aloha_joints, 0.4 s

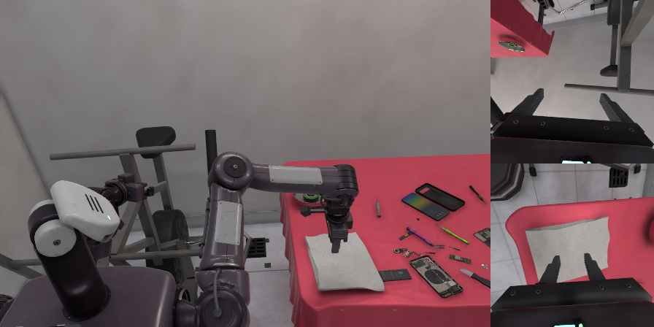R joints 119 0 109 92 70 18 -92, 468 -518 113, 18 -1 -98, 98 -1 18, 46. L joints 27 -9 -19 125 6 -85 -4, 576 40 302, 87 -32 -37, 34 94 0, 110. Torso joints 525. Camera -370 -326 940, 85 5 -53, 1 -100 -9
[0.471, -0.151, -0.339, 2.178, 0.099, -1.479, -0.068, 1.00, 2.075, 0.003, 1.909, 1.600, 1.215, 0.310, -1.600, 0.42, 0.525]

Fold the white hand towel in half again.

[0.472, -0.150, -0.341, 2.180, 0.099, -1.480, -0.066, 1.00, 2.054, 0.038, 1.880, 1.630, 1.226, 0.297, -1.666, 0.42, 0.525]
